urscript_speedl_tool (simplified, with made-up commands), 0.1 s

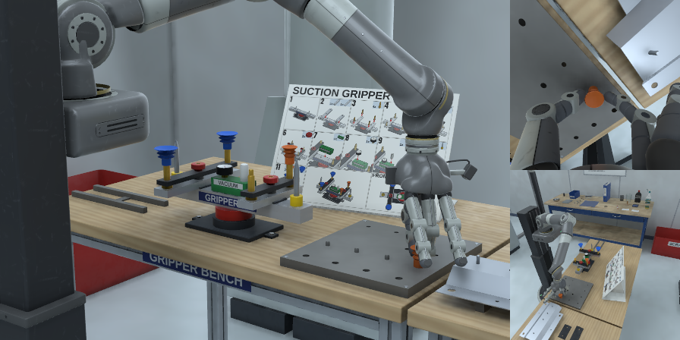R 296 502 1463, 1 100 -7, 12 -7 -99, 31, tips 0 -28 176, 30 124 157, 0 26 178, -30 124 157. Base. Camera 555, 0 24 97, 100 1 0

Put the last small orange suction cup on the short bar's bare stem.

speedl(in_tool([0.000, 0.000, 0.000, 0.00, 0.00, 0.00]), a=5)
rq_move(216)
set_thumb([0.000, 0.014, 0.000])
set_index([0.000, 0.000, 0.000])
set_middle([0.000, -0.012, 0.000])
set_ring([0.000, 0.000, 0.000])
set_base([0.000, 0.000, 0.00])
